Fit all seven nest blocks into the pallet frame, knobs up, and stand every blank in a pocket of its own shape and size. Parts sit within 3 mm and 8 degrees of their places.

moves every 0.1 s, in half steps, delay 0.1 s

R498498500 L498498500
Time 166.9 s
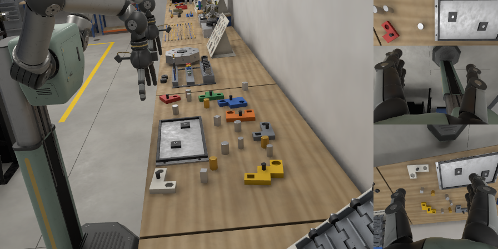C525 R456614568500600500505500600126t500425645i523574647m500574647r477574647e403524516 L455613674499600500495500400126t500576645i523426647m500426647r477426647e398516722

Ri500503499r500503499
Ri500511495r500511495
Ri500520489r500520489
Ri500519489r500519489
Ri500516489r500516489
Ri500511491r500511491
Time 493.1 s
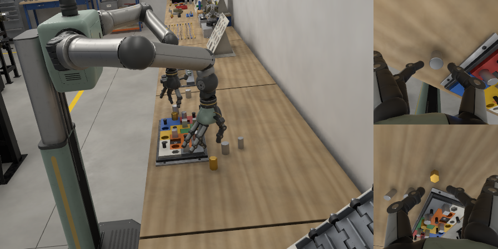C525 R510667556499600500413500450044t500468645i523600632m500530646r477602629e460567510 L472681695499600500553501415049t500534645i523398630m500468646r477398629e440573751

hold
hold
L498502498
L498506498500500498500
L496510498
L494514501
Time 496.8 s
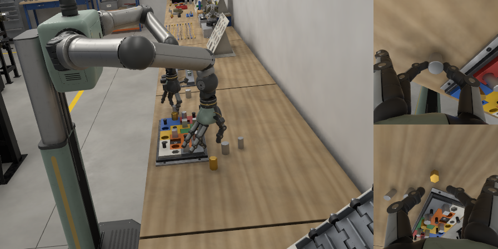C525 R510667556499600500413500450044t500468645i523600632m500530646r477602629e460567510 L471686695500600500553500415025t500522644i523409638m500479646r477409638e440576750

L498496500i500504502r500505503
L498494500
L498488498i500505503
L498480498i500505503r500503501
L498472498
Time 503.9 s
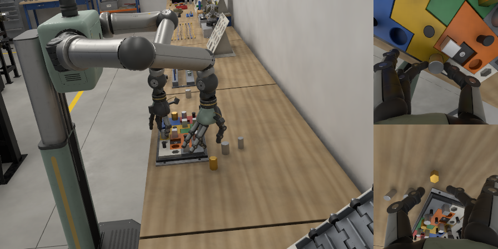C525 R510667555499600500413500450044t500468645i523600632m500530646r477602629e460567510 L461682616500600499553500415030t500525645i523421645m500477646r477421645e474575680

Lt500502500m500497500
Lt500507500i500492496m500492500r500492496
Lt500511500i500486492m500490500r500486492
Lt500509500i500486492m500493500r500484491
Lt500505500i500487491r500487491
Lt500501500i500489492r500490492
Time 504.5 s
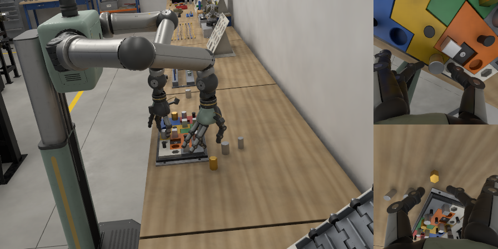C525 R510667555499600500413500450044t500468645i523600632m500530646r477602629e460567510 L461682616500600499553500415049t500534645i523406636m500468646r477405636e474575680

Li500492494r500493494
Li500495496r500495496
hold
L498494502i500499499
L498488500
L498480502
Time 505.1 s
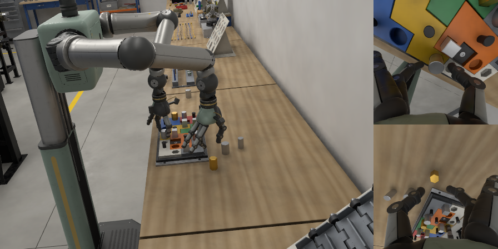C525 R510667555499600500413500450044t500468645i523600632m500530646r477602629e460567510 L461681616500600499553500415049t500534645i523398630m500468646r477397629e474575680

L498474504
L499464506
L501456512
L503460530
L504468548
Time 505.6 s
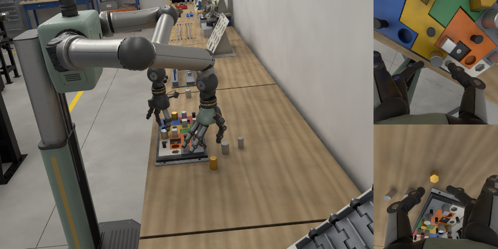C525 R510667555499600500413500450044t500468645i523600632m500530646r477602629e460567510 L462672618500600499553499415049t500534645i523398629m500468646r477398629e473568685

L508482564
L511496577500498500500
L514502587
L514502595500498500500e478490590
L514500595
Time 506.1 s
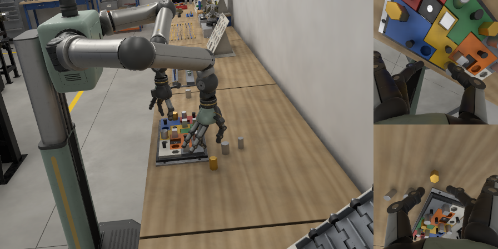C525 R510667555499600500413500450044t500468645i523600632m500530646r477602629e460567510 L465670637500600499554499416049t500534645i523398629m500468646r477398629e470565706

L514498591500498500500
L516498595500496500500
L521498597
L523498600502498500500
L523496600502498500500e448490573
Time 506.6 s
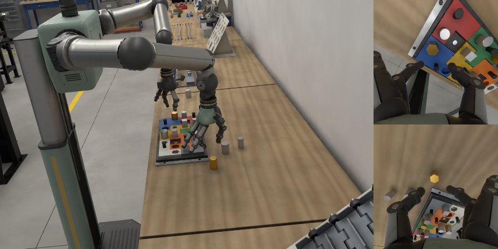C525 R510667555499600500413500450044t500468645i523600632m500530646r477602629e460567509 L470669663500600499556499417049t500534645i523398629m500468646r477398629e458564730

L521496597500496500500
L518496593
L516498589502498500500
L516500589502498500500
L516500591500496500500
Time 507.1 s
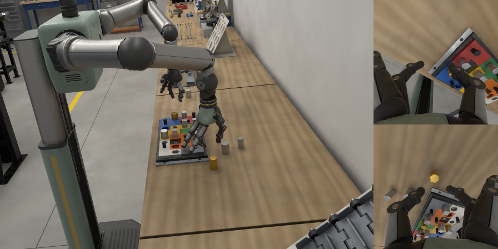C525 R510667556499600500413500450044t500468645i523600632m500530646r477602629e460567509 L476669689500600499558500418049t500534645i523398629m500468646r477398629e442564748

L516500595e449500539
L516500591502498500500
L518498587502498500500
L518498589
L516498591500496500500
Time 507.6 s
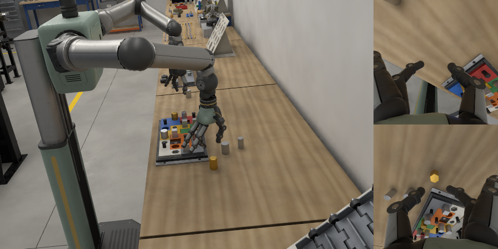C525 R510667556499600500413500450044t500468645i523600632m500530646r477602629e460567509 L481669714499600499560500420049t500534645i523398629m500468646r477398629e429565757

L516500591
L516500593502496500500e483500510
L518498591e487502507
L517498583e489512507
L512508571500498500500
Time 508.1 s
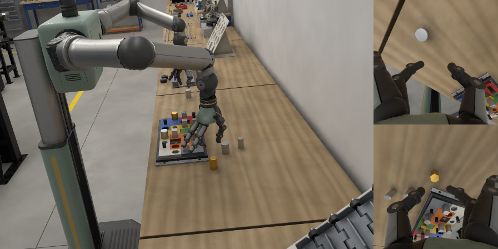C525 R510667556499600500413500450044t500468645i523600632m500530646r477602629e460568509 L486670739499600499562500421049t500534645i523398629m500468646r477398629e422567761

L509516557
L505528536502498500500
L503536516
L501536506e512526497
L498530500
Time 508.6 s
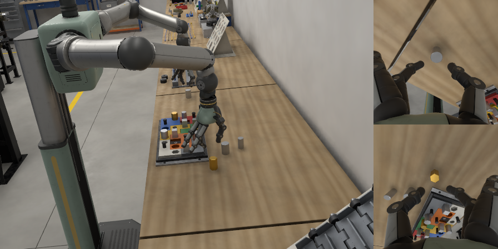C525 R510667556499600500413500450044t500468645i523600632m500530646r477602629e460567509 L488677750499600500563500422049t500534645i523398629m500468646r477398629e424571760

L496520498
L500510498
hold
hold
hold
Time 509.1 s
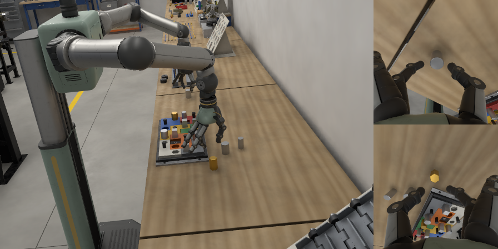C525 R510667556499600500413500450044t500468645i523600632m500530646r477602629e460567509 L488681750499600500563500422049t500534645i523398629m500468646r477398629e424573760

hold
hold
L498496496
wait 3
L498502496500500498500
L500508496
L500512496
